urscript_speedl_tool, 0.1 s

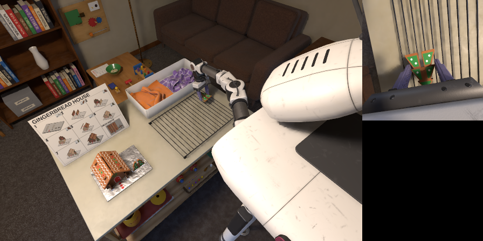R 113 947 980, 22 95 -21, -69 0 -72, 59. Base. Camera 1816, -3 77 63, 100 4 0

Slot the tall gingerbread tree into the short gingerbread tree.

speedl(in_tool([-0.073, 0.164, -0.030, 0.18, -0.48, -0.78]), a=5)
rq_move(125)
set_base([0.000, 0.000, 0.00])
